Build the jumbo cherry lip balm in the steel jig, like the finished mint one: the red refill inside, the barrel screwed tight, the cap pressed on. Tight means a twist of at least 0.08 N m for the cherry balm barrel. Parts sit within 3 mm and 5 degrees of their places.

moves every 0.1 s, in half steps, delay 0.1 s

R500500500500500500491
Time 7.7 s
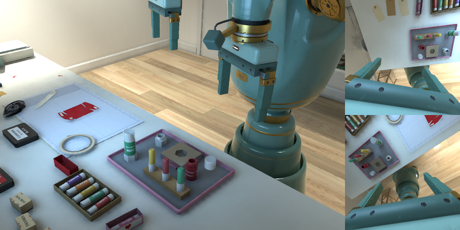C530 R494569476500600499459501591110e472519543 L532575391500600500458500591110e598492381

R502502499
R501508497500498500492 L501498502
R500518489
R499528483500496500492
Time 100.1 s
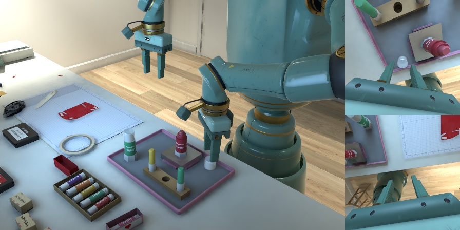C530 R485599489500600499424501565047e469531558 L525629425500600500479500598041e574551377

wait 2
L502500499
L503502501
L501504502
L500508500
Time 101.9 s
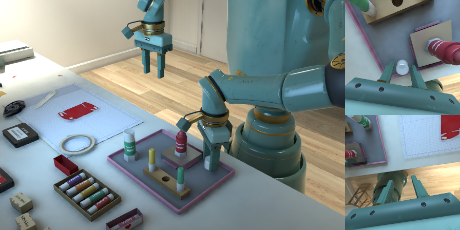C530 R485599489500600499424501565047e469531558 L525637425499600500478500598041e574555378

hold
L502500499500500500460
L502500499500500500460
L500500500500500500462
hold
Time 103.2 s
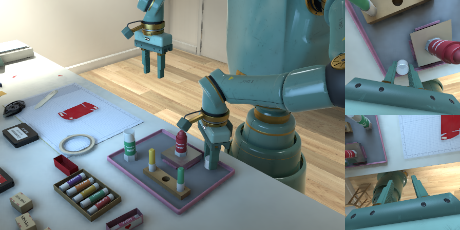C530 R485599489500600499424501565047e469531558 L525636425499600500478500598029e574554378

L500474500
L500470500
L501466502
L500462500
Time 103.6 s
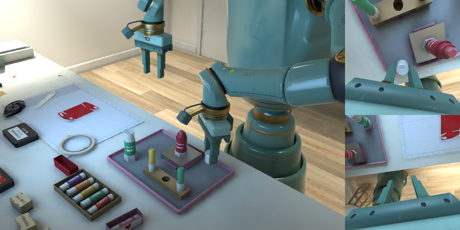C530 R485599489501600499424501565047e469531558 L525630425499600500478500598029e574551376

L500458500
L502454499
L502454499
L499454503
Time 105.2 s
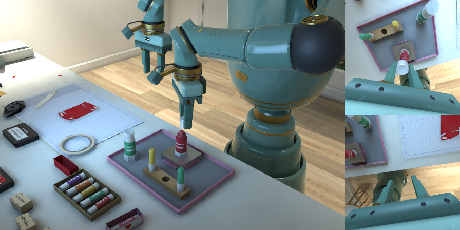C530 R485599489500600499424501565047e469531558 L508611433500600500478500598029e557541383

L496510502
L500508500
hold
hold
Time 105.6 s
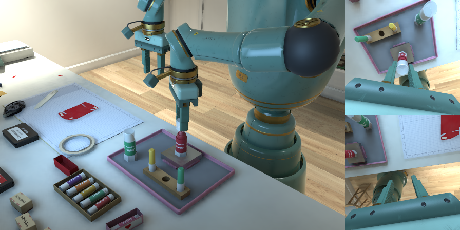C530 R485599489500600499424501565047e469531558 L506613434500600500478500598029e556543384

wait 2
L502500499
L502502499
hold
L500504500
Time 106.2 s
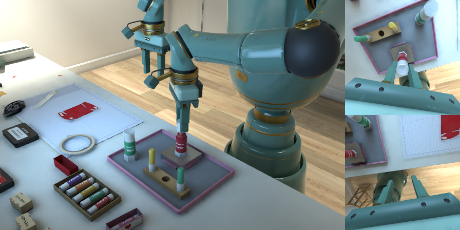C530 R485599489501600499424501565047e469531558 L506614434500600500478500598029e556543384

L500506500
L500506500
L500506500
L500506500
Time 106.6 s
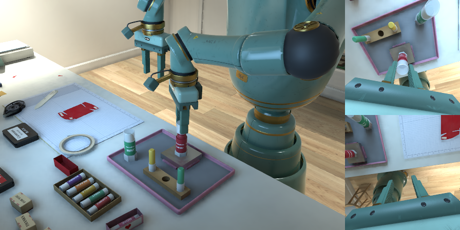C530 R485599489501600499424501565047e469531558 L506615434500600500478500598029e556544384

L501506502
L501508502
L503508501
L502508499
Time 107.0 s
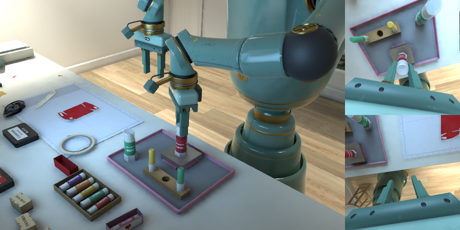C530 R485599489501600499424501565047e469531558 L506617434500600500478500598029e556545384

L500506500
L500506500
L501506502
L501506502
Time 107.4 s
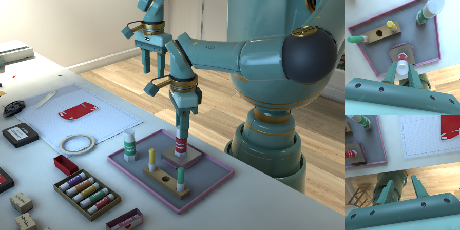C530 R485599489500600499424501565047e469531558 L506619434500600500478500598029e556546384

L502504499
L502504499
hold
L502500499
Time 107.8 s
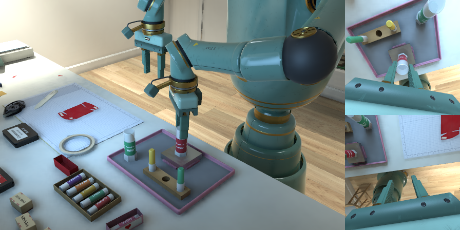C530 R485598489500600499424501565047e469531558 L506619434499600500478500598029e556547384

hold
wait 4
L501502502
L501508502
L502512499
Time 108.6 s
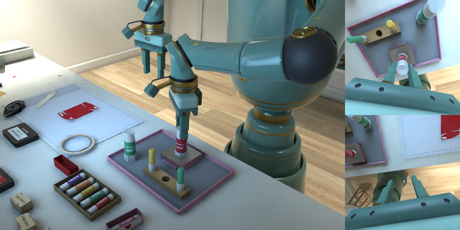C530 R485598489500600499424501565047e469531558 L506619434500600500478500598029e556547384

L502516499
hold
L502516499
L502518499
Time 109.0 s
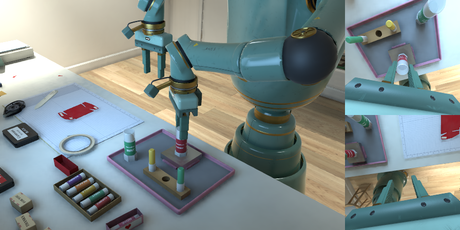C530 R485598489500600499424501565047e469531558 L506620434499600500478500598029e556547384

hold
hold
L502518499
hold
hold
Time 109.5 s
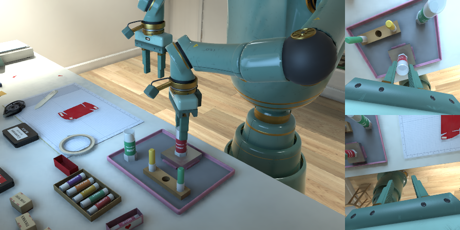C530 R485598489500600499424501565047e469531558 L506620434499600500478500598029e556547384

hold
L503518501
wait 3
L502504499
L502508499
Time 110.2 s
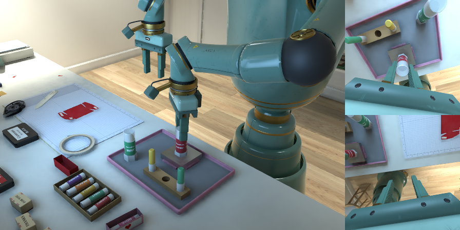C530 R485598489500600499424501565047e469531558 L506621434499600499478500598029e556548384

hold
L503506501
hold
hold
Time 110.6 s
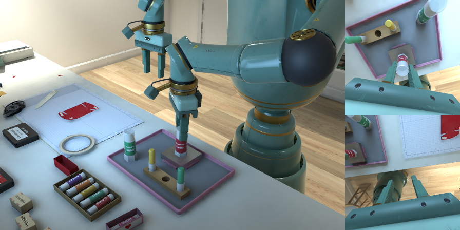C530 R485598489500600499424501565047e469531558 L506621434499600500478500598029e556548384

L503502501
L503500501
L502496499
L502494499
hold
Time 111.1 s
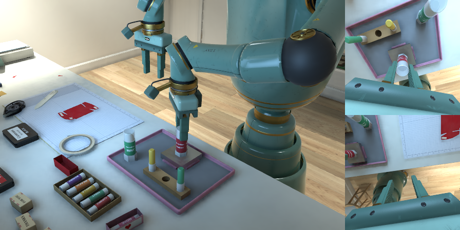C530 R485599489501600499424501565047e469531558 L506620434499600500478500598029e556547384

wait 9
L503502501
hold
L502502499
L502502499
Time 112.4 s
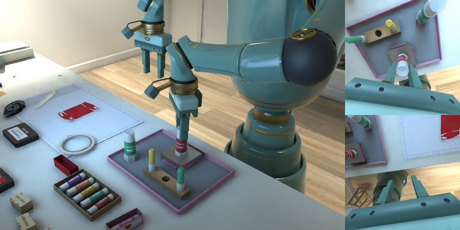C530 R485599489501600499424501565047e469531558 L506620434499600500478500598029e556547384

L502502499
hold
hold
L501502502499500498525
hold
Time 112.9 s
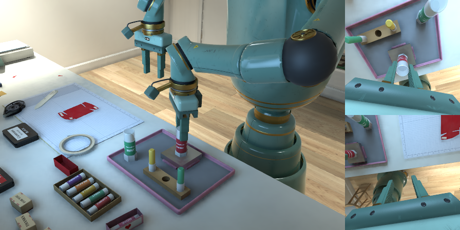C530 R485599489500600499424501565047e469531558 L506621434499600500478500598029e556548384

hold
L500498500
L500496500
L500490500
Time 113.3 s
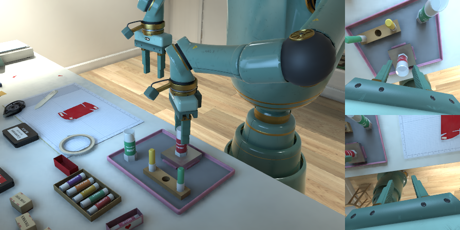C530 R485599489501600499424501565047e469531558 L506621434500600500478500598054e556548385

L500480500
L500470500
L500460500
L502450499
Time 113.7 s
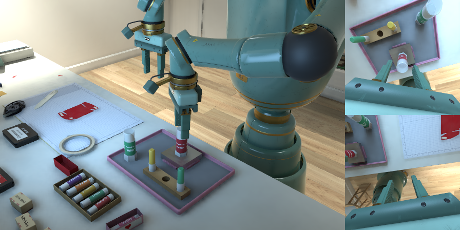C530 R485599489500600499424501565047e469531558 L506615434500600500478500598054e556544384

L507448491
L517452475
L528458459
L537466449
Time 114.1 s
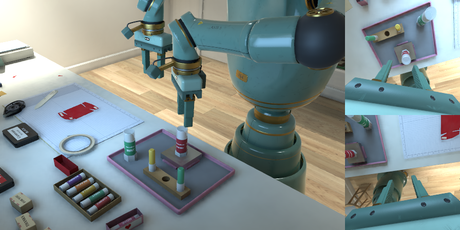C530 R485599489501600499424501565047e469531558 L509604429500600500478500598054e561537380

L539472444
L540474441
L540474441
L539476444
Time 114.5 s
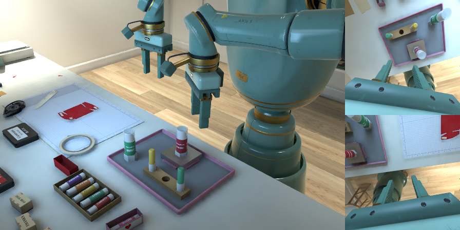C530 R485599489501600499424501565047e469531558 L517599417499600500478500598054e572534375

L537478449
L534480453
L529482457
L523484464
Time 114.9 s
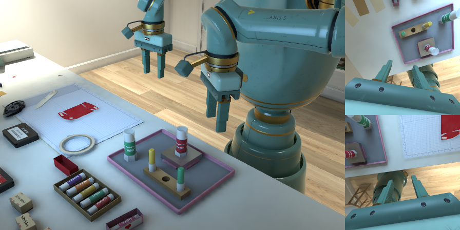C530 R485599489501600499424501565047e469531558 L525594405500600500478500598054e589532371

L519488474
L514492481
L509496490
L503498497
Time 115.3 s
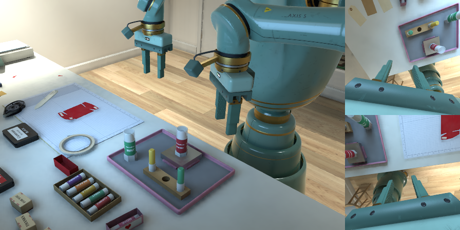C530 R485599489501600499424501565047e469531558 L528592401500600500478500598054e594531370

hold
hold
hold
hold
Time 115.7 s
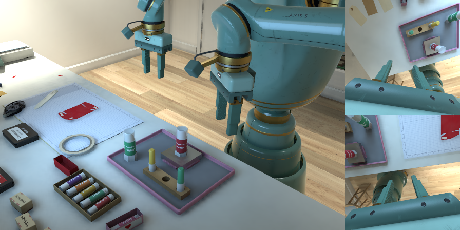C530 R485599489500600499424501565047e469531558 L528592401500600500478500598054e593531370

hold
hold
hold
hold
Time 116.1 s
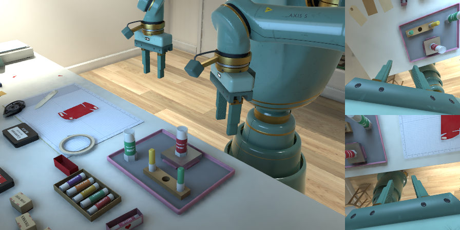C530 R485599489500600499424501565047e469531558 L528592401500600500478500598054e593531370

done
